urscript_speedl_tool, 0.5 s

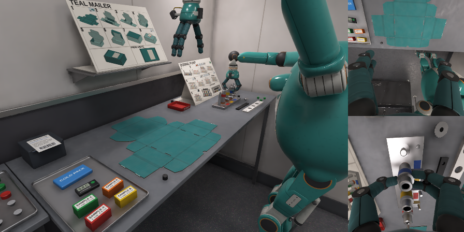R 401 387 1397, 2 100 -3, 79 -3 -61, 23, tips 0 -23 130, 12 18 131, -12 17 131. L 55 63 760, -1 100 0, 62 1 78, 126, tips 0 75 145, 12 -74 147, -12 -74 147. Base. Camera 461, 0 38 92, 100 0 0

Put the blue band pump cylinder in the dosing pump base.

speedl(in_tool([0.001, 0.001, -0.031, 0.00, 0.00, 0.00]), a=5) # right
rq_move(184) # right
set_thumb([0.000, -0.041, 0.012]) # right
set_index([0.000, 0.039, 0.013]) # right
set_middle([0.000, 0.041, 0.012]) # right
speedl(in_tool([0.000, 0.000, 0.000, 0.00, 0.00, 0.00]), a=5) # left
rq_move(0) # left
set_thumb([0.000, 0.000, 0.000]) # left
set_index([0.000, 0.000, 0.000]) # left
set_middle([0.000, 0.000, 0.000]) # left
set_base([0.000, 0.000, 0.000])
